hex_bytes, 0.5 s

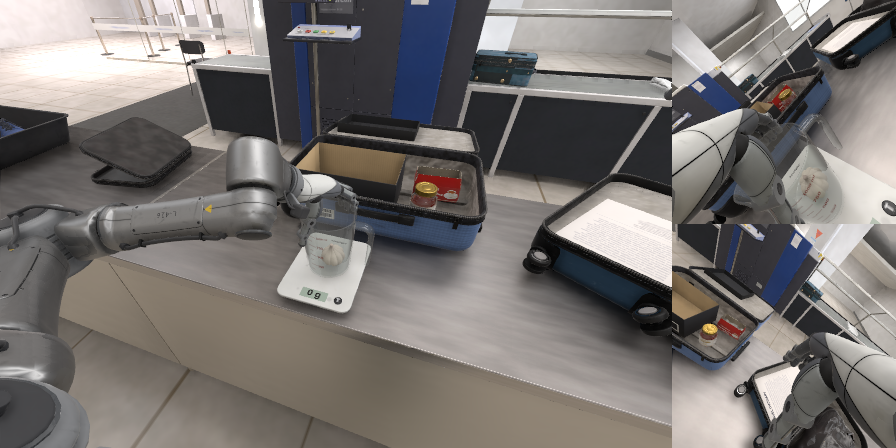R 443 104 354, 0 100 0, 32 0 95, 104, tips 9 -10 133, 25 112 135, 7 113 135, -11 113 131. L -14 389 479, 11 99 13, -68 17 -71, 104, tips 8 19 129, 26 -120 128, 7 -117 132, -10 -117 129. Camera 533, 0 63 78, 100 0 0

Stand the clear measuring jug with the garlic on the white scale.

8008008008008008000008008008008008008008008008008008008008038028218008008000008008008008008008008008008007F781980A
